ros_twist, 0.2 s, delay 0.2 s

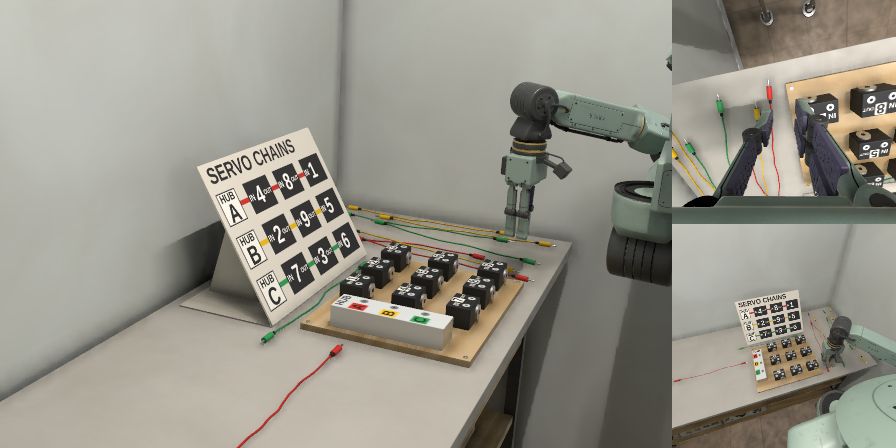R 464 -111 121, 0 1 -100, 21 98 1, 26. Base. Camera 175 1448 604, 38 -87 -30, -91 -41 3

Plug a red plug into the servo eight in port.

twist: {linear: {x: -0.010, y: -0.050, z: -0.107}, angular: {x: 0.01, y: 0.00, z: -0.03}}
gripper: {position: 0.026}
cmd_vel: {linear: {x: 0.000, y: 0.000}, angular: {z: 0.00}}
